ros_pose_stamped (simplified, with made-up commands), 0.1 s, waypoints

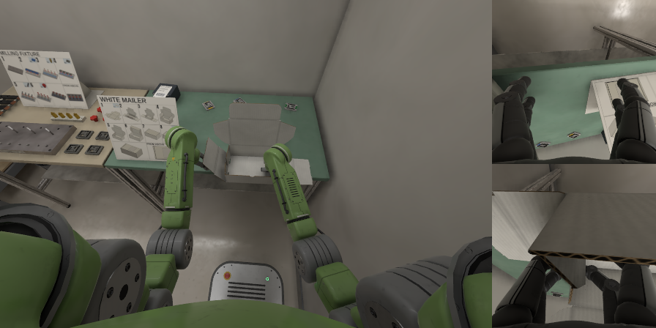R 576 -100 886, 44 -10 -89, -2 99 -12, 12, tips 19 6 140, 18 34 142, -18 7 140, -18 -8 141. L 539 281 941, 31 19 -93, 1 98 21, 126, tips 19 74 147, 18 -74 146, -18 -74 147, -18 74 146. Base. Head 4 56. Camera 101 6 1601, 56 4 -83, 7 -100 0
right_pose: {position: {x: 0.5758, y: -0.1003, z: 0.8863}, orientation: {x: -0.023, y: 0.972, z: -0.057, w: 0.227}}
right_gripper: {position: 0.0121}
right_thumb: {thumb_x: 0.0190, thumb_y: 0.0057, thumb_z: 0.1404}
right_index: {index_x: 0.0184, index_y: 0.0338, index_z: 0.1423}
right_middle: {middle_x: -0.0184, middle_y: 0.0071, middle_z: 0.1402}
right_ring: {ring_x: -0.0184, ring_y: -0.0080, ring_z: 0.1408}
left_pose: {position: {x: 0.5385, y: 0.2808, z: 0.9411}, orientation: {x: 0.020, y: 0.982, z: 0.102, w: 0.157}}
left_gripper: {position: 0.1261}
left_thumb: {thumb_x: 0.0185, thumb_y: 0.0744, thumb_z: 0.1468}
left_index: {index_x: 0.0184, index_y: -0.0740, index_z: 0.1463}
left_middle: {middle_x: -0.0184, middle_y: -0.0738, middle_z: 0.1468}
left_ring: {ring_x: -0.0184, ring_y: 0.0744, ring_z: 0.1465}
base: {forward: 0.0000, left: 0.0000, turn_left: 0.000}
head: {pan: 0.069, tilt: 0.979}

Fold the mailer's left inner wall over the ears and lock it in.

right_pose: {position: {x: 0.5735, y: -0.1019, z: 0.8766}, orientation: {x: -0.025, y: 0.972, z: -0.066, w: 0.224}}
right_gripper: {position: 0.0179}
right_thumb: {thumb_x: 0.0189, thumb_y: 0.0052, thumb_z: 0.1405}
right_index: {index_x: 0.0184, index_y: 0.0402, index_z: 0.1441}
right_middle: {middle_x: -0.0184, middle_y: 0.0018, middle_z: 0.1379}
right_ring: {ring_x: -0.0184, ring_y: -0.0020, ring_z: 0.1379}
left_pose: {position: {x: 0.5394, y: 0.2805, z: 0.9412}, orientation: {x: 0.022, y: 0.983, z: 0.101, w: 0.154}}
left_thumb: {thumb_x: 0.0185, thumb_y: 0.0748, thumb_z: 0.1463}
left_index: {index_x: 0.0184, index_y: -0.0741, index_z: 0.1463}
left_middle: {middle_x: -0.0184, middle_y: -0.0728, middle_z: 0.1474}
left_ring: {ring_x: -0.0184, ring_y: 0.0746, ring_z: 0.1462}
base: {forward: 0.0003, left: 0.0001, turn_left: 0.000}
head: {pan: 0.068, tilt: 0.978}
